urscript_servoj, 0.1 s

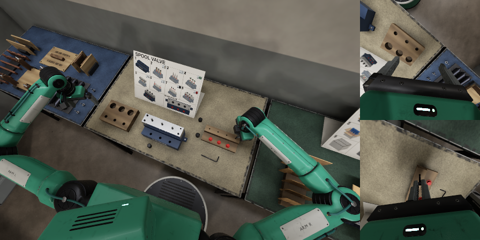R joints 84 54 -85 111 -93 91 -58, 541 -262 109, 0 0 -100, -91 -42 0, 8. L joints 95 89 -78 113 97 -105 -133, 432 518 231, 0 0 -100, -37 93 0, 110. Torso joints 595. Base. Camera 209 -113 942, 36 18 -92, 31 -95 -7
servoj([1.4656, 0.9458, -1.4822, 1.9442, -1.6318, 1.5917, -1.0049]) # right
rq_move(235) # right
servoj([1.6567, 1.5503, -1.3669, 1.9683, 1.6875, -1.8352, -2.3268]) # left
rq_move(1) # left
set_torso([0.595])
set_base([0.000, 0.000, 0.0000])

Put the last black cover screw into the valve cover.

servoj([1.4720, 0.9241, -1.4788, 1.9511, -1.6259, 1.6020, -0.9940]) # right
rq_move(255) # right
servoj([1.6563, 1.5508, -1.3673, 1.9675, 1.6873, -1.8344, -2.3281]) # left
set_base([0.000, 0.000, -0.0001])
